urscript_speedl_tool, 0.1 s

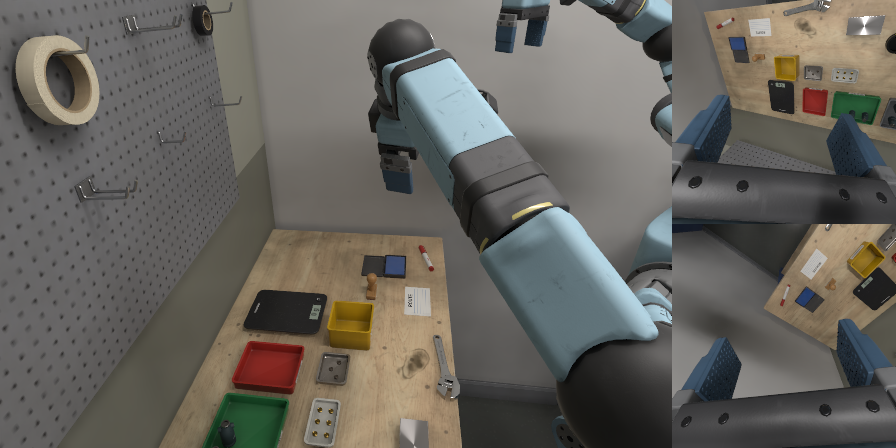R 388 166 1009, 0 100 0, -81 0 -59, 94. L 99 254 607, 16 91 39, -37 42 -83, 94. Camera 892, -2 51 86, 100 4 0

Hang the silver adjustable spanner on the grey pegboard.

speedl(in_tool([0.000, 0.000, 0.000, 0.00, 0.00, 0.00]), a=5) # right
rq_move(0) # right
speedl(in_tool([-0.130, 0.094, 0.254, 0.56, 0.06, -0.55]), a=5) # left
rq_move(0) # left
